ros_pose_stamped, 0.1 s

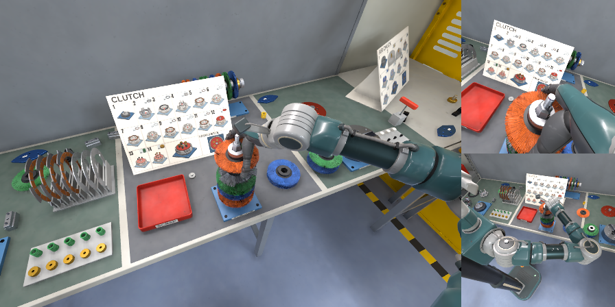R 519 -46 234, -8 36 -93, 98 22 0, 96, tips 15 -18 119, 21 117 118, 3 112 122, -13 111 120, -28 104 102. Base. Head -3 49. Camera 133 -10 690, 66 -4 -75, -6 -100 0
pose: {position: {x: 0.5188, y: -0.0460, z: 0.2337}, orientation: {x: -0.615, y: -0.766, z: -0.115, w: 0.146}}
gripper: {position: 0.0960}
thumb: {thumb_x: 0.0151, thumb_y: -0.0184, thumb_z: 0.1194}
index: {index_x: 0.0210, index_y: 0.1170, index_z: 0.1183}
middle: {middle_x: 0.0031, middle_y: 0.1122, middle_z: 0.1221}
ring: {ring_x: -0.0132, ring_y: 0.1106, ring_z: 0.1200}
little: {little_x: -0.0281, little_y: 0.1044, little_z: 0.1018}
base: {forward: 0.0000, left: 0.0000, turn_left: 0.000}
head: {pan: -0.060, tilt: 0.849}

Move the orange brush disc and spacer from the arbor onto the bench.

pose: {position: {x: 0.5191, y: -0.0452, z: 0.2833}, orientation: {x: -0.615, y: -0.766, z: -0.115, w: 0.145}}
thumb: {thumb_x: 0.0131, thumb_y: -0.0094, thumb_z: 0.1214}
index: {index_x: 0.0211, index_y: 0.1024, index_z: 0.1237}
middle: {middle_x: 0.0051, middle_y: 0.1051, middle_z: 0.1231}
ring: {ring_x: -0.0122, ring_y: 0.1045, ring_z: 0.1220}
little: {little_x: -0.0281, little_y: 0.1050, little_z: 0.1014}
base: {forward: 0.0001, left: -0.0002, turn_left: 0.000}
